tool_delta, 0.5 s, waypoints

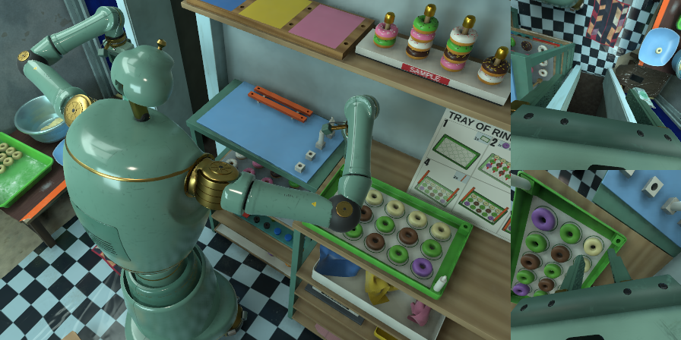R 256 968 826, -1 100 0, -15 0 99, 40. L -502 936 1258, 0 100 0, -83 0 56, 110. Base. Camera 1105, -3 77 64, 100 3 0

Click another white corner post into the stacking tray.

R525654500500499502500 L500500500500500500500 B500500500
